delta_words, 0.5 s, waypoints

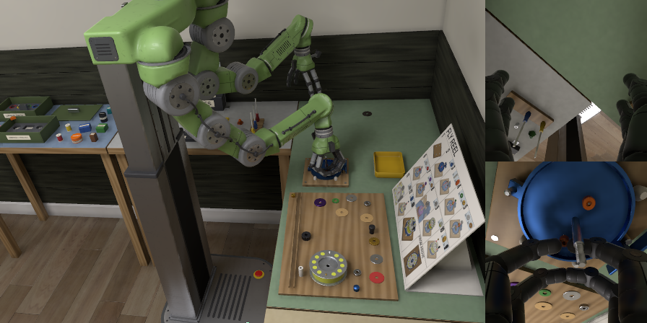R 190 1013 1295, 7 98 -19, 93 0 37, 5, tips 19 -12 131, 18 9 131, -18 5 130, -18 -6 129. L 146 863 1670, 0 100 0, 54 0 -84, 126, tips 18 74 147, 18 -74 147, -18 -74 147, -18 74 147. Base. Camera 1041, -7 58 81, 99 12 0

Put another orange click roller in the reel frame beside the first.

R right 1 down 6 away 1 tipaway 0 close 1t500499500i500500500 L right 0 B500500500
